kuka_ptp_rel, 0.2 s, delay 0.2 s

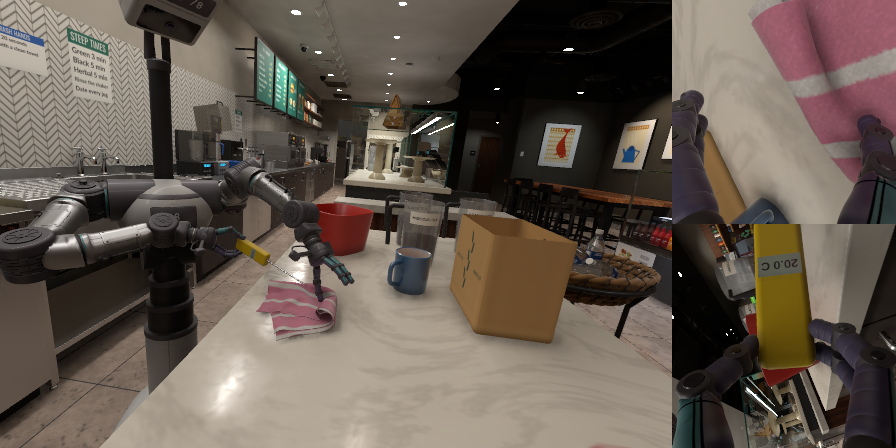R joints 73 26 97 126 20 36 69, 296 109 940, 37 91 -19, -24 -10 -96, 26, tips 0 -18 96, 8 19 96, -8 20 96. L joints 117 -13 -27 53 43 -29 -16, 569 194 915, 67 7 -74, -74 -7 -67, 83, tips 0 49 96, 8 -49 96, -8 -49 97. Torso joints 228. Camera 1007 -164 1176, -76 61 -22, 61 79 8

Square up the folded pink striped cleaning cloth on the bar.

R: PTP_REL {A1 -0.31, A2 0.01, A3 0.21, A4 1.49, A5 -0.52, A6 1.44, A7 0.43}
R: GRIP(11.1)
L: SET_thumb({thumb_x 0.0, thumb_y 1.1, thumb_z -0.2})
